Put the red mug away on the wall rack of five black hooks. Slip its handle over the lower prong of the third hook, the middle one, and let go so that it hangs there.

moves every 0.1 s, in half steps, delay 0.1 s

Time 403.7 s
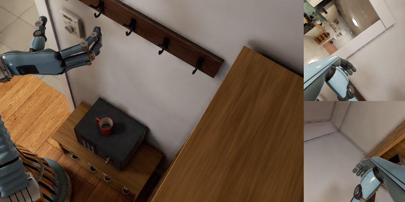C563 R469635361526499597596492474108t516523626i525655627m507655627r489656622l472656603e445683273 L389665436594493467467500405108t516477626i525345627m507345627r489344622l472344603e280717434

hold
R500504500 L500504500
R500516500e501518502 L500516500e501518502
R500532500e501534502 L500532500e504534502
R500544500e504544502 L500544500e501544502
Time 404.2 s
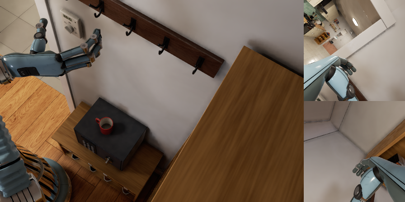C563 R469638361526499597596492474108t516523626i525655627m507655627r489656622l472656603e446685273 L389668436594493467467500405108t516477626i525345627m507345627r489344622l472344603e280719434

R500552500e511548502 L500552500e498550501
R500548500e508544502 L500548500e498546501
R500538500e502538503 L500538500e501538502
R500538500e501538502 L499536498e501538502
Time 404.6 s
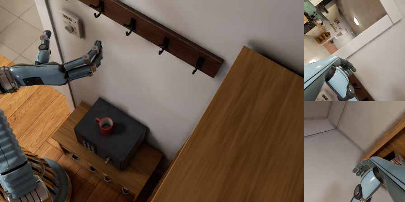C563 R469650361526498597596492474108t516523626i525655627m507655627r489656622l472656603e448697274 L389680436594493467467500405108t516477626i525345627m507345627r489344622l472344603e280731435

R500536500e501538502 L500536500e501536502
R500534500e501538502 L500536500e501536502
R500536500e501538502 L500536500e501538502
R499530498e497534502 L499530498e504534502
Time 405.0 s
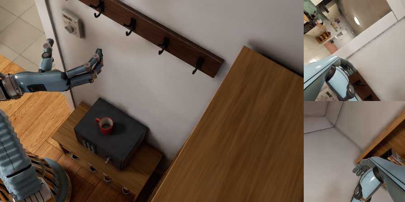C563 R469658361526499597596492474108t516523626i525655627m507655627r489656622l472656603e448706274 L389688436594493467467500405108t516477626i525345627m507345627r489344622l472344603e280740435

R499516498e493524500 L499516498e507522503
hold
hold
hold
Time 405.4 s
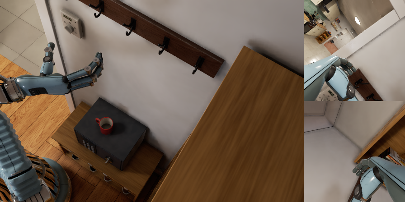C563 R469660361525499597596492474108t516523626i525655627m507655627r489656622l472656603e447709274 L389690436594493467467500405108t516477626i525345627m507345627r489344622l472344603e281742435

hold
R501506502
R512528511496496500500
R526554521492492503500
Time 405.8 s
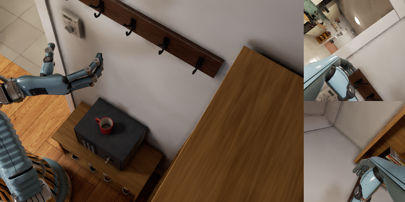C563 R469661361525499597596492475108t516523626i525655627m507655627r489656622l472656603e447709274 L389690436594493467467500405108t516477626i525345627m507345627r489344622l472344603e281742435

R539574527489488505500
R545588533484486505500
R543592537484486505500
R540592536486488504500
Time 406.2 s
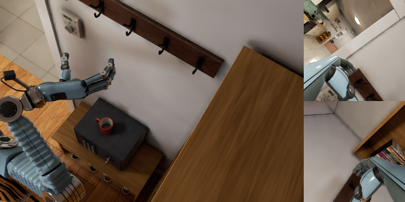C563 R477679368516509598599493485108t516523626i525655627m507655627r489656622l472656603e464723281 L389690436594493467467500405108t516477626i525345627m507345627r489344622l472344603e281742435

R539594534486488504500e553606556
R539596532485488507500
R540596529485488507500
R537594528486488504500
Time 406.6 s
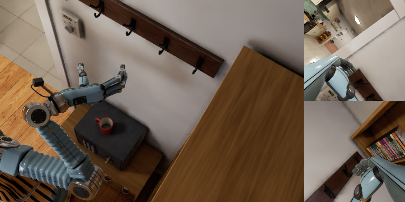C563 R486703376503521598600496497108t516523626i525655627m507655627r489656622l472656603e478753296 L389690436594493467467500405108t516477626i525345627m507345627r489344622l472344603e281742435

R536596527488490503500
R532598524488490503500
R528600522488488503500
R526600519488488503500
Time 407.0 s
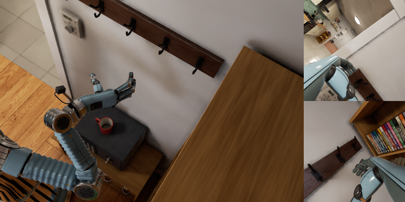C563 R493723381495529595600498506108t516523626i525655627m507655627r489656622l472656603e477771298 L389690436594493467467500406108t516477626i525345627m507345627r489344622l472344603e281742435

R524602518488490503500e467578478
R520604516488490500500
R515604512490492499500
R511604510491492501500
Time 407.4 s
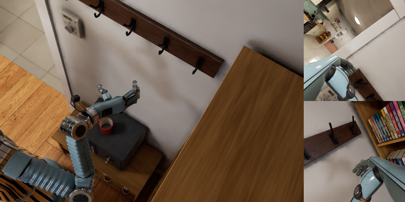C563 R498750385486538591599499515108t516523626i525655627m507655627r489656622l472656603e466794293 L389690436594493467467500406108t516477626i525345627m507345627r489344622l472344603e281742435

R508604509491492501500
R505606508491492501500
R502606506493494500500e443548467
R499606503492494498500e443542467
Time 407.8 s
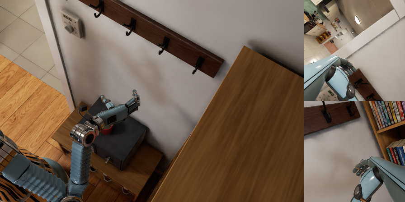C563 R499774387481544588598501521108t516523626i525655627m507655627r489656622l472656603e454807287 L389690436594493467467500405108t516477626i525345627m507345627r489344622l472344603e281742435

R497606502492494498500e442538473
R497606502492494498500
R494606502492494498500
R493608500493494500500
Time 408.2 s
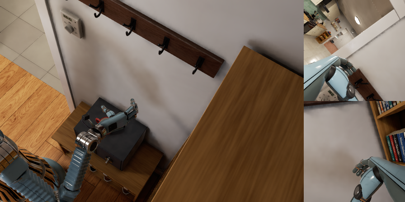C563 R498798388477550584596500527108t516523626i525655627m507655627r489656622l472656603e441815281 L389690436594493467467500405108t516477626i525345627m507345627r489344622l472344603e281742435

R492606498494494499500
R493606497493494497500
R492606498492494498500
R490606499493494500500
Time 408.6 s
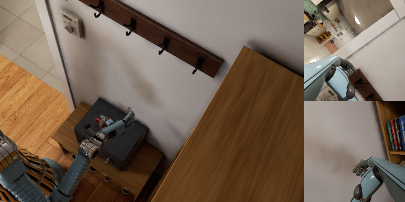C563 R496822387473554580595500532108t516523626i525655627m507655627r489656622l472656603e432818278 L389690436594493467467500405108t516477626i525345627m507345627r489344622l472344603e281742435

R491606497493496497500
R491606497493496497500
R488606496492494498500
R488604496492494498500
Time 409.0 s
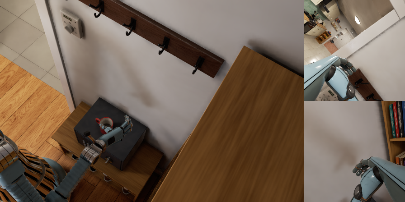C563 R494844387471558576594500535108t516523626i525655627m507655627r489656622l472656603e428820277 L389690436594493467467500405108t516477626i525345627m507345627r489344622l472344603e281742435

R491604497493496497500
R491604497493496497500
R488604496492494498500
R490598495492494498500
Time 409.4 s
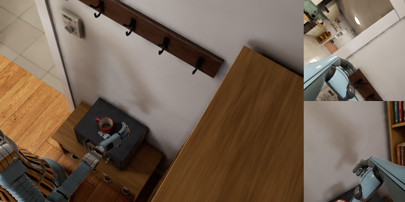C563 R491868386470563572592499540108t516523626i525655627m507655627r489656622l472656603e429820278 L389690436594493467467500405108t516477626i525345627m507345627r489344622l472344603e281742435

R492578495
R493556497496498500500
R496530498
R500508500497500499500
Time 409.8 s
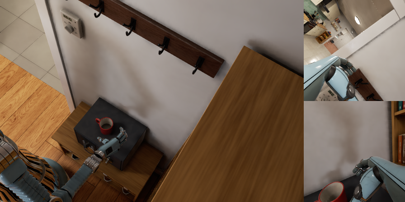C563 R490884385468565569591500542108t516523626i525655627m507655627r489656622l472656603e434820283 L389690436594493467467500405108t516477626i525345627m507345627r489344622l472344603e281742435

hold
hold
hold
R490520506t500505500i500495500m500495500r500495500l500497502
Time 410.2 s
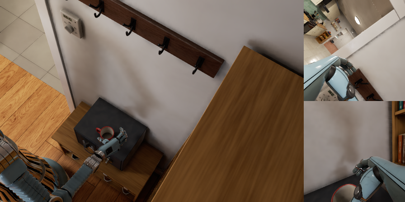C563 R490884385468566568591500542108t516523626i525655627m507655627r489656622l472656603e433820283 L389690436594493467467500405108t516477626i525345627m507345627r489344622l472344603e281742435

R483542514
R480550517499500498500t500505500i500495500m500495500r500495500l500497502
R481548519t500502500i500499500m500499500r500497500
R482544516t500506501i500495501m500497500
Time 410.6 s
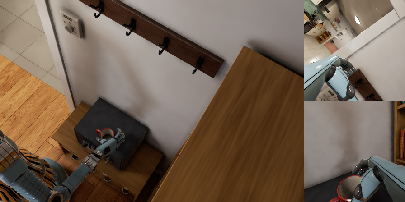C563 R486893388468566568591500542105t516528626i525649627m506650627r489650622l472652606e432823288 L389690436594493467467500405108t516477626i525345627m507345627r489344622l472344603e281742435

R484538513497498499500t500502500i500498500m500499500
R492520505t500505501i500496501m500498501r500495500l500499501
R498506501t500499499i500501499m500499500r500499500l500499500
Rt500498499r500501500
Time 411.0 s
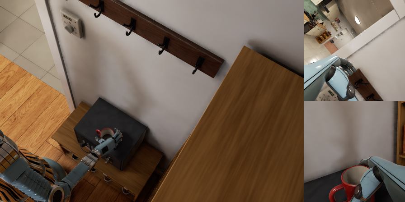C563 R483899390468567567590500543097t516533627i525646628m506648628r489646622l472651606e432825294 L389690436594493467467500405108t516477626i525345627m507345627r489344622l472344603e281742435

Rt500497499
Ri500501500m500501500l500501500
R504500488
R506500477499498498500
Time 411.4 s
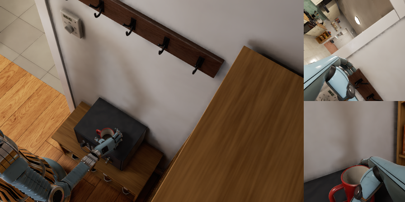C563 R484899389468567567590500543101t516530626i525648627m506648627r489648622l472652606e432825293 L389690436594493467467500405108t516477626i525345627m507345627r489344622l472344603e281742435

R504500481
hold
hold
hold
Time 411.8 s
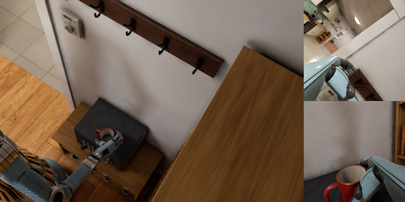C563 R484899387468568566590500544101t516530626i525648627m506648627r489648622l472652606e433824291 L389690436594493467467500405108t516477626i525345627m507345627r489344622l472344603e281742435

Rt500502503i500495500m500495500r500495500l500495500
Rt500505501
Rt500506500i500495500m500495500r500495500l500496499
Ri500495500m500495500r500495500l500496499
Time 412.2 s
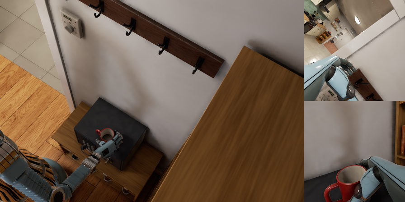C563 R484899387468568566590500544093t516533628i525643627m506643627r489644622l472646607e433824291 L389690436594493467467500405108t516477626i525345627m507345627r489344622l472344603e281742435

Ri500495500m500495500r500495500l500495500
Rt500502498i500495500m500495500r500495500l500495500
Rt500501499i500495500m500495500r500495500l500495500
Rt500498500i500495500m501500500r500495500l500495500
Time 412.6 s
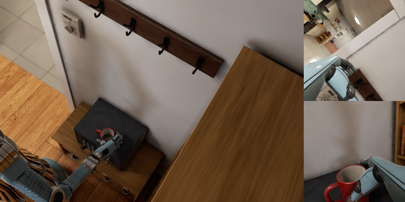C563 R484899387468568566590500544086t516534627i525636627m506638627r489636622l473638606e433824291 L389690436594493467467500405108t516477626i525345627m507345627r489344622l472344603e281742435

Rt500501500i500498500m500499500r500496500l500496500
Rt500509501i500495501m500497500
Rt500515502i499491501m500494500r500497500
Rt500516502i499489501m500493500
Rt500515502i499486501m500491500r500496501l500498500
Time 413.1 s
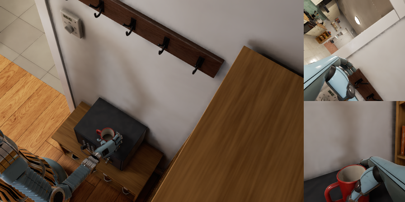C563 R484899387468568566590499544082t516538628i525636627m507638627r489634622l473635607e433824291 L389690436594493467467500405108t516477626i525345627m507345627r489344622l472344603e281742435

R500494500i499485501m500490500
R500484500
R501470502
R500460500
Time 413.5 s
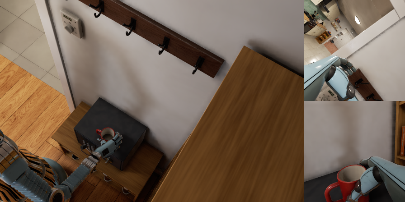C563 R484897387468568566590500544080t516540628i525635627m506637627r489634623l473633607e433824290 L389690436594493467467500405108t516477626i525345627m507345627r489344622l472344603e281742435

R500454500
R500452500
R500464500
R500482500
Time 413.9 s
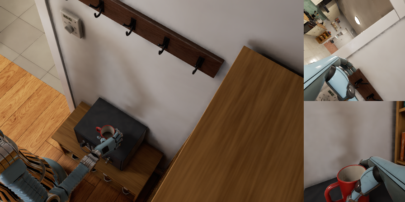C563 R484887387468568566590500544080t516540628i525635627m506637627r489634623l473633607e429823285 L389690436594493467467500405108t516477626i525345627m507345627r489344622l472344603e281742435

hold
hold
hold
R504468502503502508500
R510438505504504517500
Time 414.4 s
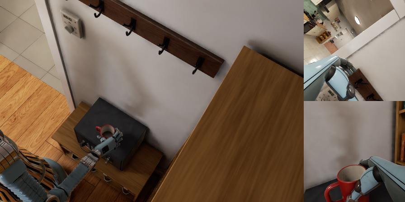C563 R485887387468568566590500544080t516540628i525635627m506637627r489634623l473633607e429823284 L389690436594493467467500405108t516477626i525345627m507345627r489344622l472344603e281742435

R513416506503504519500e515480476
R514406507504504521500
R515400509505506523500
R514400510505506523500
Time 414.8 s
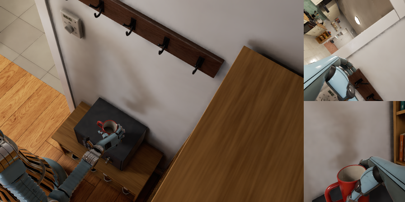C563 R487867389460560569590514540080t516540628i524635627m506637627r489634623l473633607e432819279 L389690436594493467467500405108t516477626i525345627m507345627r489344622l472344603e281742435

R514400510505506523500
R514398510505506523500
R512398511505506523500
R511398510504508521500
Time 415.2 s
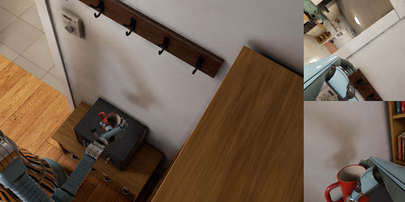C563 R490847391455551573589527536080t516540628i524635627m506637627r489634623l473633607e437816279 L389690436594493467467500405108t516477626i525345627m507345627r489344622l472344603e281742435

R511398510504508521500e544474510
R509398511504508521500e551470512
R509398511504508521500e550470518
R509398511504508521500e550468522
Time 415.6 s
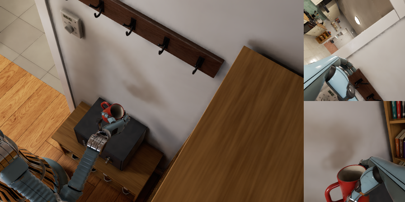C563 R492821393452540578585543531080t516540628i524635627m506637627r489634623l473633607e449809282 L389690436594493467467500405108t516477626i525345627m507345627r489344622l472344603e281742435

R508398512504510521500e552464526
R506398510504510521500
R506398510504510521500
R505398511504510521500
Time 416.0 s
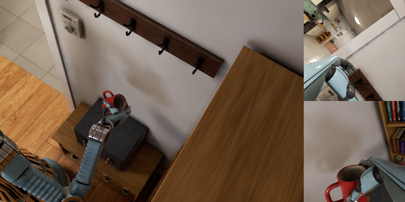C563 R494799396452530583579556525080t516540628i524635627m506637627r489634623l473633607e460801288 L389690436594493467467500405108t516477626i525345627m507345627r489344622l472344603e281742435

R505396511503510519500
R504396509503510519500
R503398508504512521500
R503398508504512521500
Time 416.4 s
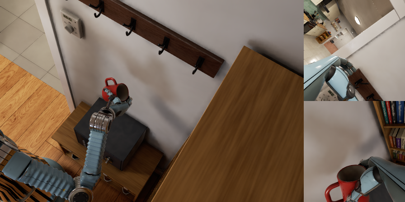C563 R495776398456521587571568520080t516540628i524635627m506637627r489634623l473633607e471788297 L389690436594493468467500405108t516477626i525345627m507345627r489344622l472344603e281742435

R501398509503510519500
R501398509503510519500
R500398507503512519500
R499398506503512519500
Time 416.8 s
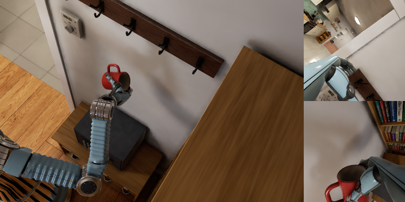C563 R495756400460513591562577516080t516540628i524635627m506637627r489634623l473633607e477776303 L389690436594493468467500405108t516477626i525345627m507345627r489344622l472344603e281742435

R498398504504512521500
R498398504506512520500
R496400505505512518500e505412518 Le500500500
R496406505505512518500e499412517
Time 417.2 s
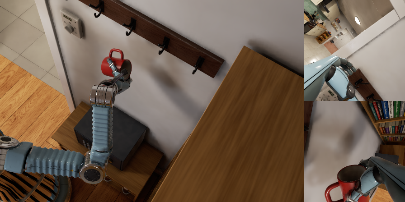C563 R495733401468505595550586512080t516540628i524635627m506637627r489634623l473633607e481758311 L389690436594493468467500405108t516477626i525345627m507345627r489344622l472344603e281742435

R497422502504510514500e496430512
R498444501504506509500e495450508
R500470500503504505500e498476504
Re499494498
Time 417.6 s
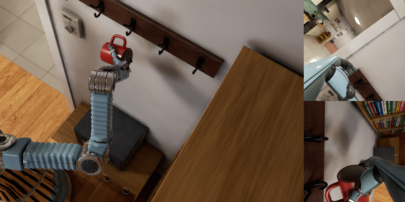C563 R495716402474500597540591511080t516540628i524635627m506637627r489634623l473633607e480742314 L389690436594493468467500405108t516477626i525345627m507345627r489344622l472344603e281742435

hold
hold
R497496499
hold
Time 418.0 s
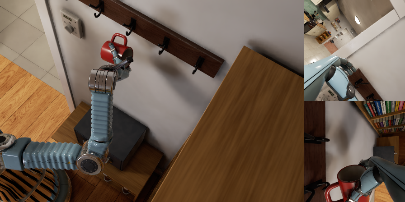C563 R495715402475499597540591511080t516540628i524635627m506637627r489634623l473633607e480741314 L389690436594493467467500405108t516477626i525345627m507345627r489344622l472344603e281742435

R503496508
R512496526501500502500
R514498534
R512498530
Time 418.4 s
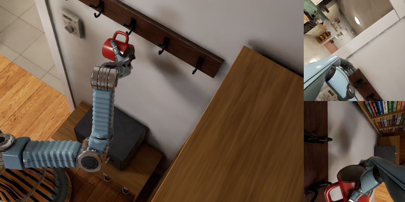C563 R498714407475499597539591511080t516540628i524635627m506637627r489634623l473633607e480740318 L389690436594493468467500405108t516477626i525345627m507345627r489344622l472344603e281742435

R510500520502500499500t501511501m499490501
R508504512
R506506510
R506508510
